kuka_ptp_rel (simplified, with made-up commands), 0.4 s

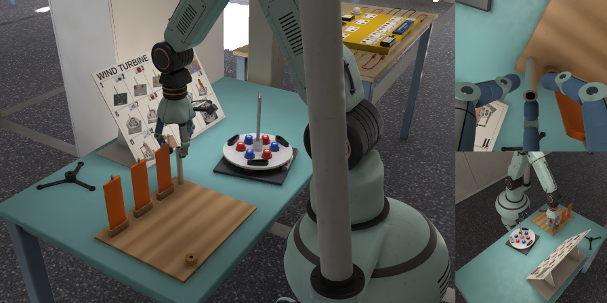R joints 6 15 118 2 37 -93, 394 -42 115, 0 0 -100, 7 100 0, 28, tips 0 -23 147, 19 11 146, -19 11 146. Torso joints 230. Base. Camera -242 794 713, 44 -75 -50, -86 -50 0

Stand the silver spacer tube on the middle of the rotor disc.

PTP_REL {A1 0.00, A2 0.08, A3 0.11, A4 0.00, A5 -0.19, A6 -0.01}
GRIP(22.6)
SET_thumb({thumb_x 0.0, thumb_y 3.2, thumb_z 0.0})
SET_index({index_x -3.4, index_y -1.8, index_z -0.5})
SET_middle({middle_x 3.3, middle_y -1.5, middle_z -0.1})
